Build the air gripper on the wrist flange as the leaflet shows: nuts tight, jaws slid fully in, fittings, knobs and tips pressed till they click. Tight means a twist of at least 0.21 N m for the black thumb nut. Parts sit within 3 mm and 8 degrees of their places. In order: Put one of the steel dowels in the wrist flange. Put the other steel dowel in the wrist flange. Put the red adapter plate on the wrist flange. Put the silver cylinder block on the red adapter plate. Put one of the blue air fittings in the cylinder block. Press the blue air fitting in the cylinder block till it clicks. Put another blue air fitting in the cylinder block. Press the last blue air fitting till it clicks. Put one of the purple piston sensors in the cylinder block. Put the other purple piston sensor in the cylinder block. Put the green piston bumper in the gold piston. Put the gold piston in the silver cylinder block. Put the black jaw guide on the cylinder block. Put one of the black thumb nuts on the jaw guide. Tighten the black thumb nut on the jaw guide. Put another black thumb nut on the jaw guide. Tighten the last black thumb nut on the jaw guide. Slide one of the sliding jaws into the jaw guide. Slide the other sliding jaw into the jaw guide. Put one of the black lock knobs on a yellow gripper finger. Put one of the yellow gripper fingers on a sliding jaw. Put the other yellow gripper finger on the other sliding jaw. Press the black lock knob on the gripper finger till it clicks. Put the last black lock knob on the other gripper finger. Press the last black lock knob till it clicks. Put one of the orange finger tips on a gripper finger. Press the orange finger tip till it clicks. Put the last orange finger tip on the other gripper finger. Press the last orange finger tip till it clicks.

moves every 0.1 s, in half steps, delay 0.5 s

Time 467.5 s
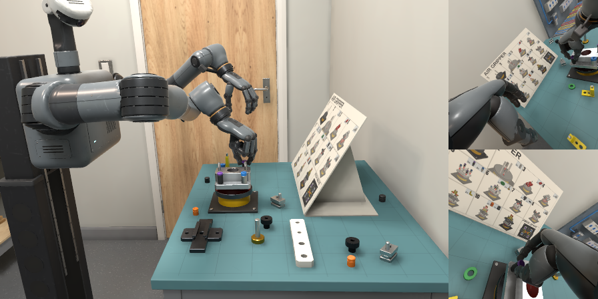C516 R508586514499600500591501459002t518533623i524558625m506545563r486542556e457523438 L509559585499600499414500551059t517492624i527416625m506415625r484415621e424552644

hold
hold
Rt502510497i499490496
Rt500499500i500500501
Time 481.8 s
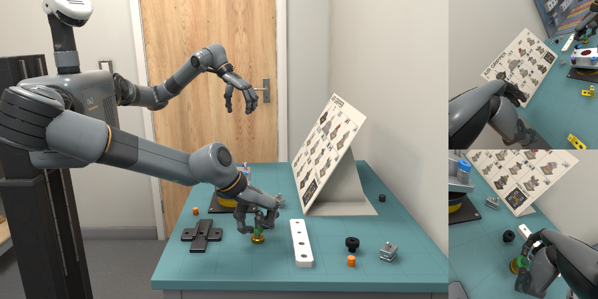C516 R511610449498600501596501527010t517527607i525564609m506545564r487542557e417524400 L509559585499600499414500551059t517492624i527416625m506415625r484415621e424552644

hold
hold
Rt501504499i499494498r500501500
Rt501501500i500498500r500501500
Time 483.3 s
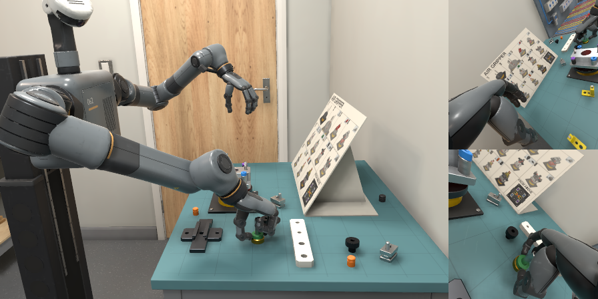C516 R511613449498600501596501527020t517521607i526571609m506544566r487541559e418526400 L509559585499600499414500551059t517492624i527416625m506415625r484415621e424552644

hold
hold
R498490500
R498478500
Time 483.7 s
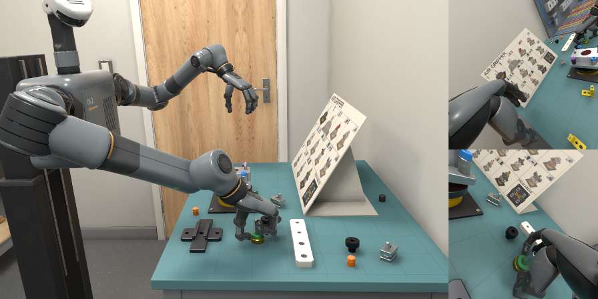C516 R511613449498600501596501527021t517521608i526572609m506544574r487540566e418526400 L509559585499600499414500551059t517492624i527416625m506415625r484415621e424552644

R498470502498500498500
R498468502
R498472500
R498478500
R500486502
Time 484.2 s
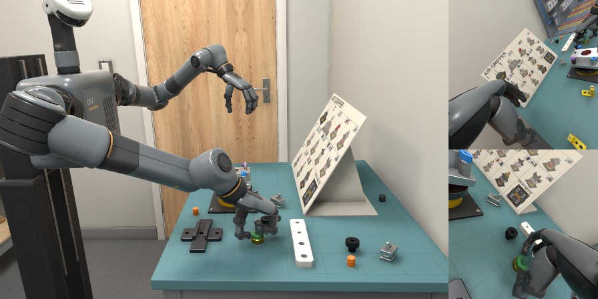C516 R511611449498600501596501527020t518521607i526572609m506544575r487540567e417525400 L509559585499600499414500551059t517492624i527416625m506415625r484415621e424552644

hold
hold
hold
R500502498
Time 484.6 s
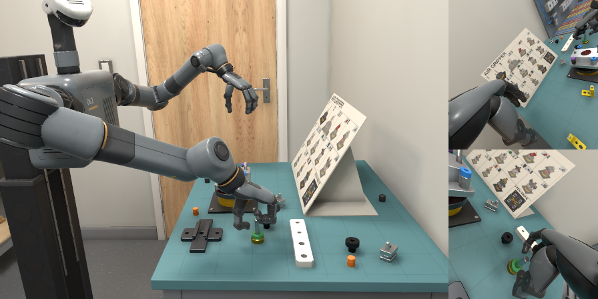C516 R511605449499600501596500527020t518521607i526572609m506544575r487540567e415522400 L509559585499600499414500551059t517492624i527416625m506415625r484415621e424552644

R503502496
hold
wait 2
Rt500505500i500495500
hold
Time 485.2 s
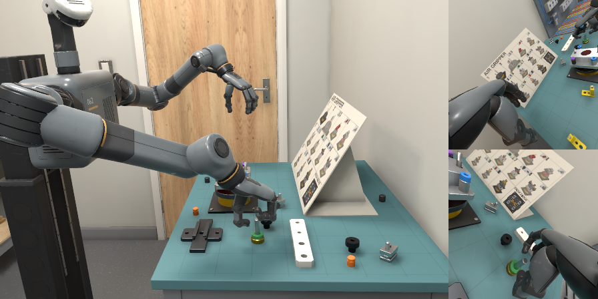C516 R511605449499600501596500527020t518521607i526572609m506544575r487540567e415522400 L509559585499600499414500551059t517492624i527416625m506415625r484415621e424552644

Ri500495500
Ri500495500
Rt500501500i500495500
Rt500502500i500495500
Rt500503500i500495500
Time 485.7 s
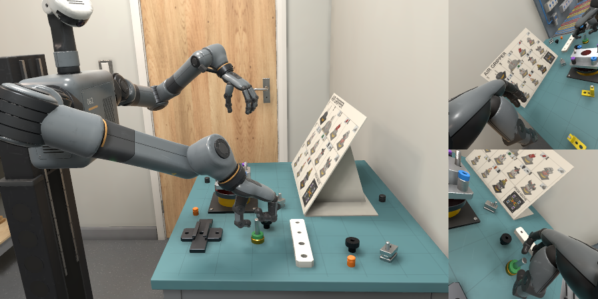C516 R511605449499600501596500527015t518524608i526568609m506544575r487540567e415522400 L509559585499600499414500551059t517492624i527416625m506415625r484415621e424552644

Rt500504500i500495500
Ri500495500
Rt500503500i500494500
Rt500503500i500494500
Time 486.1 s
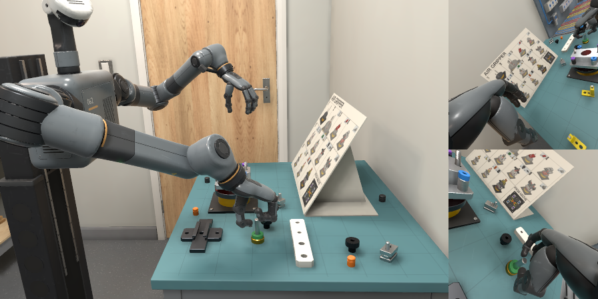C516 R511605449499600501596500527010t518527608i525562609m506544575r487540567e415522400 L509559585499600499414500551059t517492624i527416625m506415625r484415621e424552644

Rt500499500i500499499
Rt500503498i500497497m500500499r500500499
Rt501508496i500493494m500500497r500500497
Rt501511495i499491494
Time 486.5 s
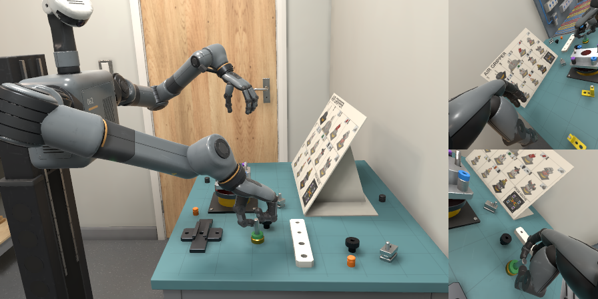C516 R511605449499600501596500527003t518531608i525556609m506544575r487540567e416522400 L509559585499600499414500551059t517492624i527416625m506415625r484415621e424552644

Rm500500497r500500497
Rt502509497i499491496m500500497r500500497
Rt502505499i500494498m500500497r500500497
Rt502504499i500495498m500500497r500500497
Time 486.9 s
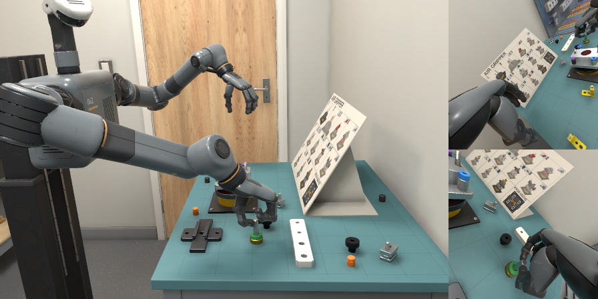C516 R511605449499600501596501527001t517532607i525555608m506544574r487540565e416522400 L509559585499600499414500551059t517492624i527416625m506415625r484415621e424552644

Rm500500497r500500497
Rm500500497
R500492500m500500497r500501498
R498476502
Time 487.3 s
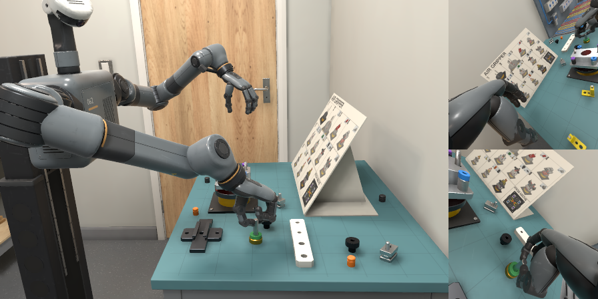C516 R511605449499600501596500527001t516532607i525554609m506544570r487540561e415522400 L509559585499600499414500551059t517492624i527416625m506415625r484415621e424552644

R492458509500498500500m500501498r500501499
R482442519500494500500
R466438538500492500500t502505498r500501499e478466500
R448442557500490500500t502506497i500494496m500500499
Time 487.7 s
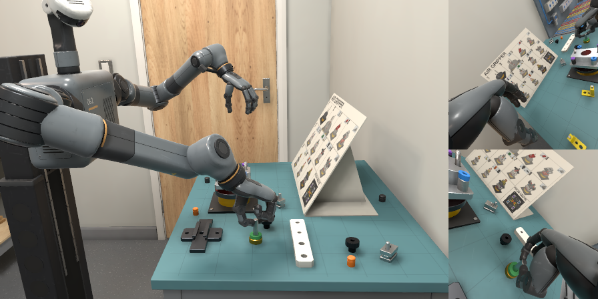C516 R511604449499600501596501527001t517532607i525554609m506544566r487541558e415522400 L509559585499600499414500551059t517492624i527416625m506415625r484415621e424552644

R442448574500486500500t502508497i500493496r500501499
R449450583500482502500i499492495
R467448593500482502500t502510496i499491494
R484450599500482502500i499490494
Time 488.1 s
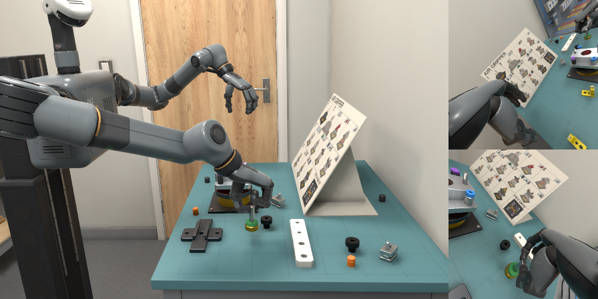C516 R508593453500600501595500530001t517532607i525554609m506545564r487542557e411517399 L509559585499600500414500551059t517492624i527416625m506415625r484415621e424552644

R494452603502482502500
R493452605502482500500
R500454602500484500500e567484534
R511460596500486500500
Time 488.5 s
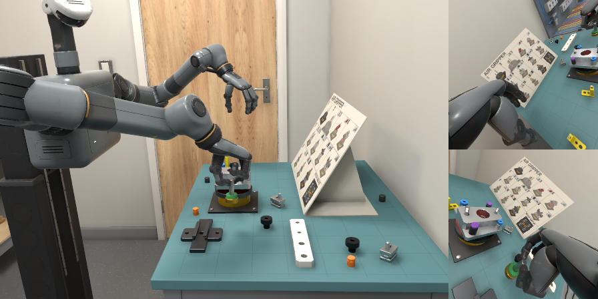C516 R497582470500600501591500541001t517532607i525554609m506545563r486543556e410513400 L509559585499600500414500551059t517492624i527416625m506415625r484415621e424552644

R518482581502488500500
R517516558502492500500
R512534533
R506536511500498498500
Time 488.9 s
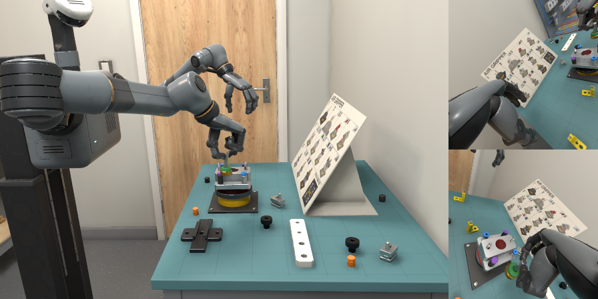C516 R496572492499600501585500552001t517532607i525554609m506545563r486543556e423511405 L509559585499600500414500551059t517492624i527416625m506415625r484415621e424552644

R500524502
R498510500
hold
R500500500
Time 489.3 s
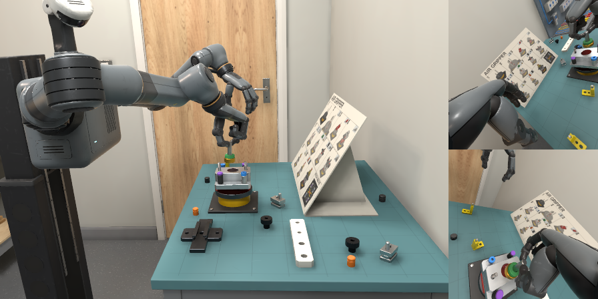C516 R500574506498600501582501557001t517532607i525554609m506545563r486543556e435513412 L509559585499600500414500551059t517492624i527416625m506415625r484415621e424552644

hold
R501500496502500498500
R501500494509500494500
R501502494512500492500
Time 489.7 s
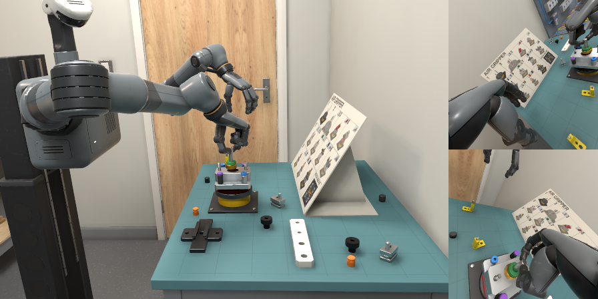C516 R500577506499600501581500558001t517532607i525554609m506545563r486543556e436515413 L509559585499600499414500551059t517492624i527416625m506415625r484415621e424552644

R499506496
R500510500
R502510502
R500510500
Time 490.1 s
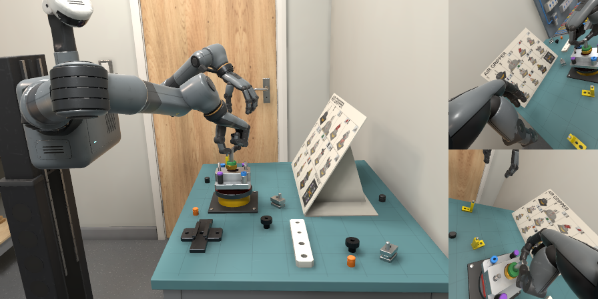C516 R500577506501600504582497558001t517532607i525554609m506545563r486543556e435515411 L509559585499600499414500551059t517492624i527416625m506415625r484415621e424552644

R498510500
R500510500500500498500
R500510500
R500510500t503511495
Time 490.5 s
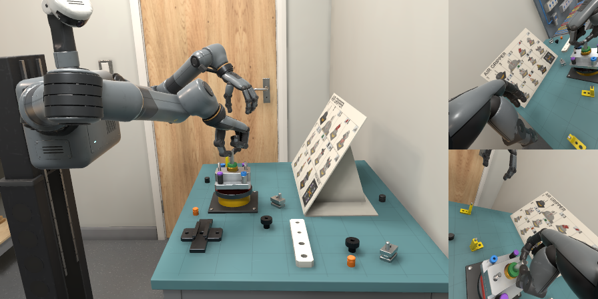C516 R500579506503600507581494558001t517532607i525554609m506545563r486543556e434517410 L509559585499600499414500551059t517492624i527416625m506415625r484415621e424552644

R500510500
R500510500
R500508500
R500508500
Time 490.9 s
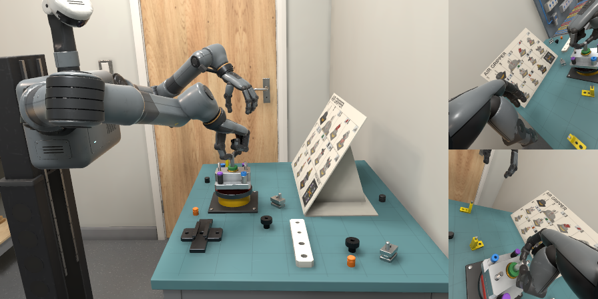C516 R500581506504600507581493558001t517532607i525554609m506545563r486543556e434519410 L509559585499600499414500551059t517492624i527416625m506415625r484415621e424552644

R498510500
R498510500
R500510500
R500510500
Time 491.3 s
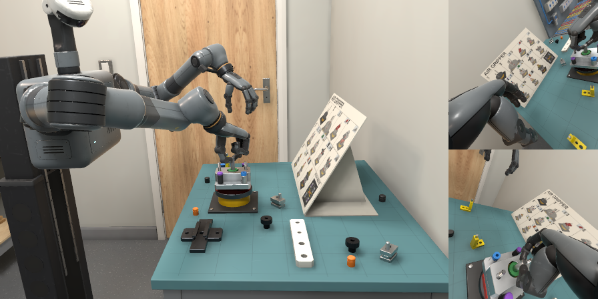C516 R500583506504600507581493558001t517532607i525554609m506545563r486543556e434520410 L509559585499600499414500551059t517492624i527416625m506415625r484415621e424552644

R500510500e502498500
R500510500
R500508500
R498508500
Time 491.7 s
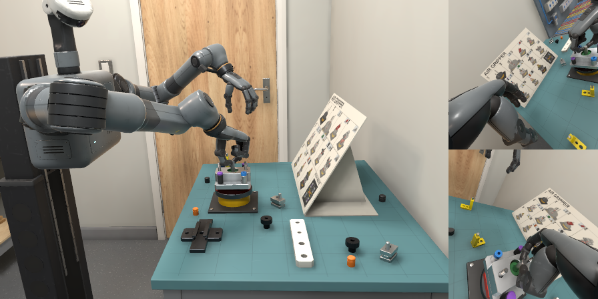C516 R500586506504600507581493558001t517532607i525554609m506545563r486543556e435522410 L509559585499600499414500551059t517492624i527416625m506415625r484415621e424552644

hold
R500502500
hold
hold
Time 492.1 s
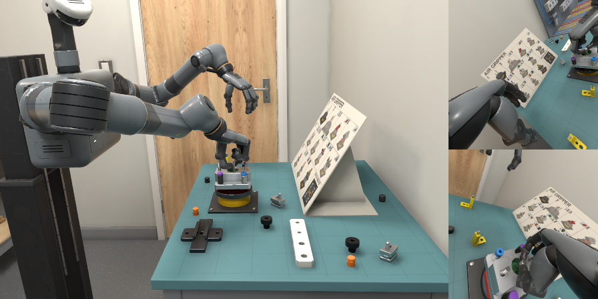C516 R500588506504600507581493558001t517532607i525554609m506545563r486543556e435522410 L509559585499600499414500551059t517492624i527416625m506415625r484415621e424552644

R500500500
hold
hold
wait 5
Rt503507497i500492495
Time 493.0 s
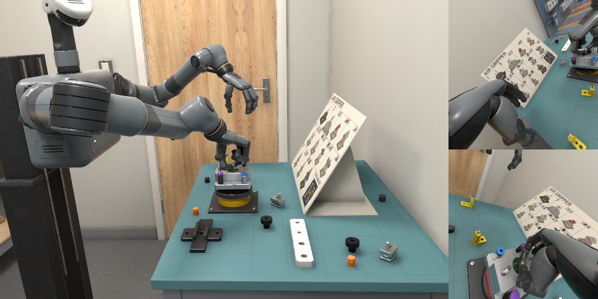C516 R500588506504600507581493558001t517532607i525554609m506545563r486543556e435522410 L509559585499600499414500551059t517492624i527416625m506415625r484415621e424552644

Rt501502499i500498499
Rt500499500i500501500
Rt500498500i500502500
Rt500498500i500502500
Rt500498500i500502500
Rt500495500i501507500m500499502r500499502
Rt501497500i501507499m500499506r500499505
Rt501500500m500498507r500499505
Rt500503500i500502500m500499507r500499505
Rm500500506r500499505
Rt500501500m500501504r500499505
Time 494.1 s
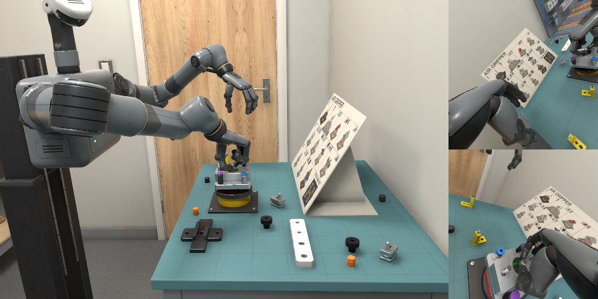C516 R500588506504600507581493558007t517528607i525558609m506545564r486542557e435522410 L509559585499600499414500551059t517492624i527416625m506415625r484415621e424552644

hold
hold
hold
Lt500502500i500496501m500498500r500502500
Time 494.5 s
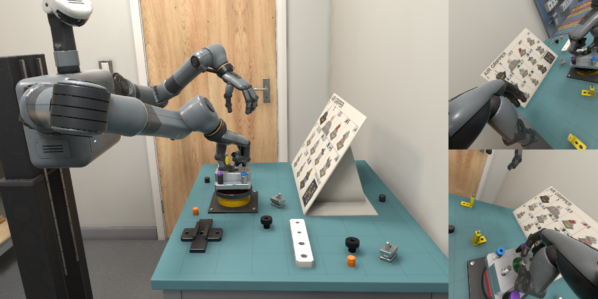C516 R500588506504600507581493558008t517529607i525564609m506543572r487541563e435522410 L509559585499600499414500551059t517492624i527416625m506415625r484415621e424552644

Lt500509500i501489501m500492501r501516495
Lt500517499i501486500m500485500r503535479
Lt500518498i501487499m500481500r503540457
Lt500513498i501489498m500486499r501526456
Lr500509472
hold
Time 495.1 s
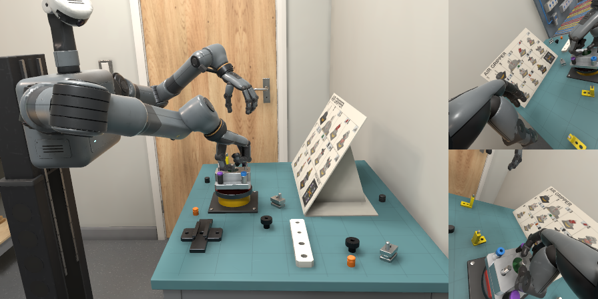C516 R500588506504600507581493558008t517529607i525564609m506544574r487540567e435522410 L509559585499600499414500551066t517494624i527410626m506413625r484420620e424552644

Lr500500495
hold
hold
Lr500500499
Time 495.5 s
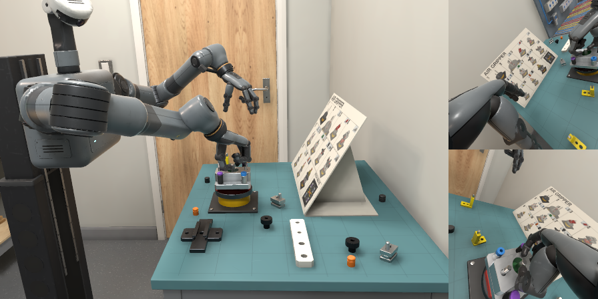C516 R500588506504600507581493558008t517529607i525564609m506544574r487540567e435522410 L509559585499600499414500551096t517512622i529396624m506394625r487460572e424552644

hold
hold
hold
hold
R500486500 L499484496t500488502i499505501m500505500
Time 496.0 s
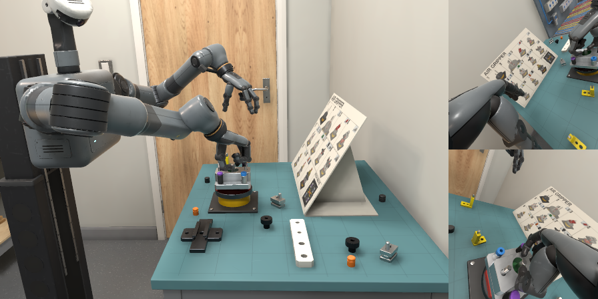C516 R500588506504600507581493558008t517529607i525564609m506544574r487540567e435522410 L509559585499600499414500551096t517513622i529396624m506393625r487460567e424552644

R498468498 L497468485500498500500t500482502i499511501m500511500
R496450489498502500500 L490472459500496500500t500483501i499510500m500512500
R495442475498504502500 L483490431500496500500t500488500i499507499m500512500
R494444448500506502500 L481508411500494500500t500493500i499507499m500512500
R493450425500508502500 L482520396500492500500t500492500i499510500m500512500
R489456410497510504500 L486526389500490500500i499511500m500510500
R488462406497510504500 L488528389500490498500i500504500m500505500
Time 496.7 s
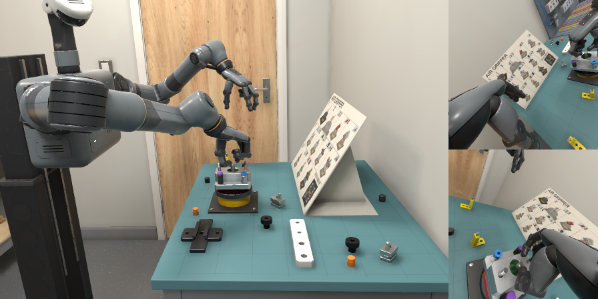C516 R500582505504600506582493557008t517529607i525564609m506544574r487540567e434519410 L508555581499600499413500549075t517497624i528407626m506403625r487460567e426550643

R491464404497512504500 L487528391498490498500t500501500i500499500m500501500
R490464406497512504500 L482528394498490500500t500493499i500503499m500504499r500500499
R490464406497512504500 L472526396498490500500t500499500i500502500m500501500
R488464406497512504500 L464528397500490500500t500494500i500504500m500504500
